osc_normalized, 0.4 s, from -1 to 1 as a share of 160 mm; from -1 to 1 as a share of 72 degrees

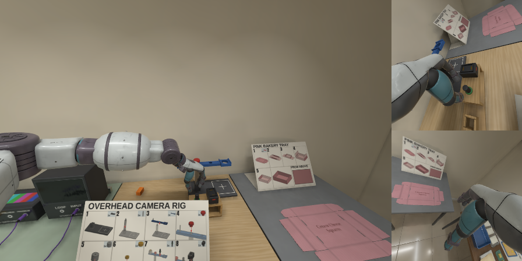R 619 -607 1245, 0 0 -100, 100 0 0, 119, tips 21 -13 152, 30 130 154, 6 130 155. L 725 276 979, 0 0 -100, -88 47 0, 38, tips 22 -29 153, 30 -87 155, 6 -87 155. Base. Head 25 17. Camera 217 39 1450, 87 40 -30, 42 -91 0

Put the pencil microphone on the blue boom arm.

[0.000, 0.000, 0.000, 0.000, 0.000, 0.000, -1.00, 0.000, 0.000, 0.000, 0.000, 0.000, 0.000, 0.000, 0.000, 0.000, -0.029, -0.114, -0.216, -0.003, -0.008, 0.000, 0.41, -0.005, -0.018, 0.000, 0.000, 0.012, -0.002, 0.003, 0.017, 0.001, 0.000, 0.000, 0.000, 0.000, 0.000]
